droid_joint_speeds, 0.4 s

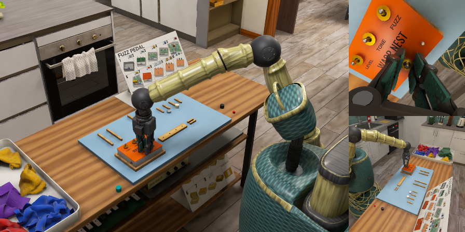R joints 155 -8 50 94 -15 -65 125, 564 247 82, 0 0 -100, -93 -36 0, 19. Torso joints 280. Base. Camera -418 999 1080, 60 -56 -57, -68 -73 0

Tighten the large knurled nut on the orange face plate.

[0.00, 0.00, 0.00, 0.00, 0.01, 0.00, 0.01, 0.70, 0.000, 0.000, 0.000, 0.000]
